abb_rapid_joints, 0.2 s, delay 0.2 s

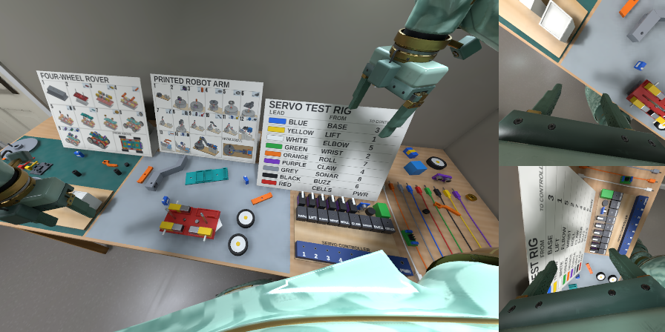R joints 105 73 -75 116 -132 143 80, 381 -359 309, 0 0 -100, -100 0 0, 97. L joints 86 77 -85 121 -127 105 11, 384 363 146, 0 0 -100, 2 -100 0, 73. Torso joints 355. Base. Camera 133 -18 535, 60 -15 -78, -24 -97 0
T_ROB_R: MoveAbsJ [105.5,72.9,-74.9,116.1,-132.1,142.6,80.4], vmax, fine, tool0;
T_ROB_R: g_MoveTo 97.3;
T_ROB_L: MoveAbsJ [86.1,77.5,-84.9,120.7,-127.5,105.3,11.1], vmax, fine, tool0;
T_ROB_L: g_MoveTo 72.8;
Set_torso [355.1];
Set_base [0.0,0.0,0.0];

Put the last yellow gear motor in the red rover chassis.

T_ROB_R: MoveAbsJ [105.5,73.7,-75.2,113.8,-133.7,143.3,82.6], vmax, fine, tool0;
T_ROB_L: MoveAbsJ [86.1,77.4,-84.9,120.7,-127.5,105.3,11.2], vmax, fine, tool0;
